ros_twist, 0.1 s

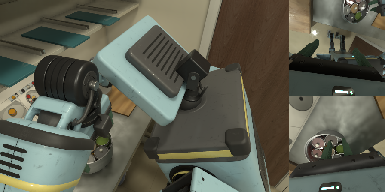R 501 -32 964, 0 0 -100, -56 -83 0, 32. L 309 219 1206, 0 -21 -98, -2 -98 21, 110. Base. Camera 129 464 1582, 22 -75 -63, -95 -31 4

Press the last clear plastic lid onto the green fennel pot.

right_twist: {linear: {x: -0.044, y: -0.232, z: -0.004}, angular: {x: 0.00, y: 0.00, z: 0.00}}
right_gripper: {position: 0.032}
left_twist: {linear: {x: 0.000, y: 0.000, z: 0.000}, angular: {x: 0.00, y: 0.00, z: 0.00}}
left_gripper: {position: 0.110}
cmd_vel: {linear: {x: 0.000, y: 0.000}, angular: {z: 0.00}}
